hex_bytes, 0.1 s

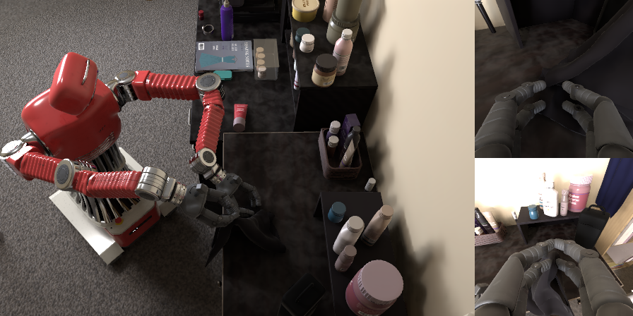R -20 1028 505, 89 44 -16, -18 0 -98, 0, tips 18 -4 146, 18 6 147, -18 8 146, -18 -9 145. L 43 1271 648, 70 54 -47, -56 0 -83, 25, tips 19 20 147, 18 -20 147, -18 -21 146, -18 22 147. Camera 1300, 0 83 56, 100 0 0

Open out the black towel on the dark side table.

800800800800800800FFF8008008008008008008008008008008008008017F8800800800800DD88007DC80380081A8058008008008007EF803
